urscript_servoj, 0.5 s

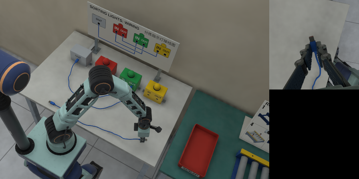R joints 38 28 -15 121 12 27 3, 301 -345 83, 5 -10 -99, -90 -43 0, 14. Torso joints 378. Base. Camera -347 -420 1468, 55 16 -82, 45 -88 13
servoj([0.6633, 0.4830, -0.2637, 2.1065, 0.2139, 0.4701, 0.0454])
rq_move(230)
set_torso([0.378])
set_base([0.000, 0.000, 0.0000])

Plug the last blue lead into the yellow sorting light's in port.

servoj([0.6159, 0.5178, -0.1524, 2.0213, 0.1500, 0.5037, -0.1024])
rq_move(255)
set_base([0.000, 0.000, 0.0002])
